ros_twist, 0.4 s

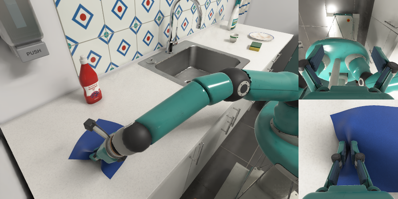R 666 -590 19, 25 -64 -73, -93 -38 2, 10. L 365 -70 252, 0 0 -100, 0 -100 0, 96. Camera 771 -242 519, -55 -53 -64, -69 72 -1

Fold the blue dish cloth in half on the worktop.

right_twist: {linear: {x: -0.019, y: -0.005, z: -0.001}, angular: {x: 0.01, y: -0.02, z: -0.01}}
right_gripper: {position: 0.005}
left_twist: {linear: {x: 0.000, y: 0.000, z: 0.000}, angular: {x: 0.00, y: 0.00, z: 0.00}}
left_gripper: {position: 0.096}
